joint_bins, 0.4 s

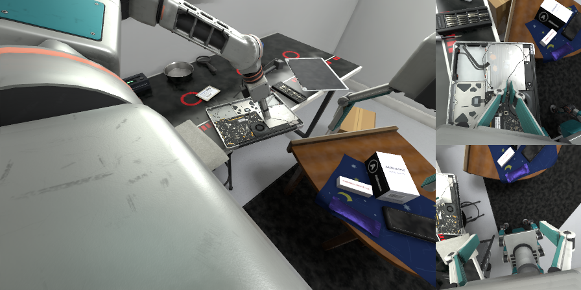R joints 130 4 -95 88 -97 107 -131, 493 47 254, 0 0 -100, 0 -100 0, 144. L joints -47 119 41 109 102 -47 29, 626 371 44, 37 -20 -91, -47 -88 0, 8. Torso joints 185. Camera 159 61 511, 38 50 -78, 80 -61 0

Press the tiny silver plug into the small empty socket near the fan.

131 128 129 128 128 129 128 255 137 126 121 149 80 122 216 3 125
